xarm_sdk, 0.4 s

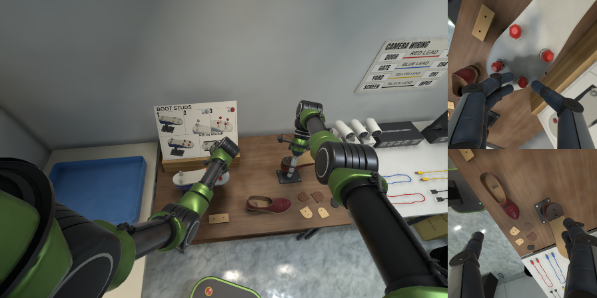R 673 -116 1089, 0 0 -100, 100 0 0, 126, tips 0 -75 146, 12 74 147, -12 74 147. L 622 197 966, -2 -2 -100, 63 78 -3, 28, tips 0 24 145, 12 -22 146, -12 -22 146. Base. Camera 108 21 1841, 58 17 -80, 28 -96 0
right.set_servo_cartesian([673.0, -115.9, 1089.1, -179.8, 0.0, 90.0])
right.set_gripper_position(850)
right.move_thumb(0.0, -74.9, 145.6)
right.move_index(11.5, 73.6, 146.7)
right.move_middle(-11.5, 73.6, 146.7)
left.set_servo_cartesian([621.8, 197.0, 966.4, -178.3, 0.0, 141.1])
left.set_gripper_position(190)
left.move_thumb(0.0, 23.5, 145.3)
left.move_index(11.5, -21.8, 146.3)
left.move_middle(-11.5, -21.7, 146.1)
base.move(0.0, 0.0, 0.0)

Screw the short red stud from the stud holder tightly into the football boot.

right.set_servo_cartesian([673.3, -115.9, 1088.9, -179.8, 0.0, 90.0])
left.set_servo_cartesian([595.6, 196.6, 1006.5, -178.3, 0.0, 141.1])
left.set_gripper_position(250)
left.move_thumb(0.0, 27.5, 145.3)
left.move_index(11.5, -26.8, 146.3)
left.move_middle(-11.5, -26.7, 146.1)
base.move(0.1, 0.0, 0.0)
